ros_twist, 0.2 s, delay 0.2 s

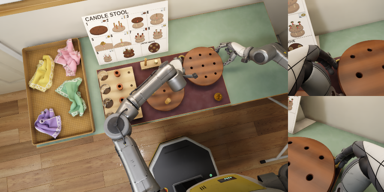R 683 -327 55, -6 42 -91, 100 3 -5, 70, tips 11 7 134, 25 94 136, 6 94 135, -11 43 71. L 682 -95 54, -6 -42 -91, -100 3 5, 57, tips 13 -15 134, 24 -92 136, 7 -85 134, -11 -44 67. Base. Camera 423 217 1087, 17 -6 -98, -30 -95 0

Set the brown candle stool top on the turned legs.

right_twist: {linear: {x: 0.000, y: 0.000, z: 0.006}, angular: {x: 0.00, y: 0.00, z: 0.00}}
right_gripper: {position: 0.039}
right_thumb: {thumb_x: 0.001, thumb_y: 0.048, thumb_z: -0.006}
right_index: {index_x: 0.000, index_y: -0.024, index_z: 0.000}
right_middle: {middle_x: 0.000, middle_y: -0.022, middle_z: 0.000}
right_ring: {ring_x: 0.000, ring_y: 0.000, ring_z: 0.000}
left_twist: {linear: {x: 0.002, y: 0.000, z: 0.003}, angular: {x: 0.00, y: 0.00, z: 0.00}}
left_gripper: {position: 0.044}
left_thumb: {thumb_x: 0.005, thumb_y: -0.013, thumb_z: 0.000}
left_index: {index_x: 0.001, index_y: 0.012, index_z: 0.000}
left_middle: {middle_x: 0.000, middle_y: 0.027, middle_z: 0.002}
left_ring: {ring_x: 0.000, ring_y: -0.005, ring_z: 0.000}
cmd_vel: {linear: {x: 0.000, y: 0.000}, angular: {z: 0.00}}
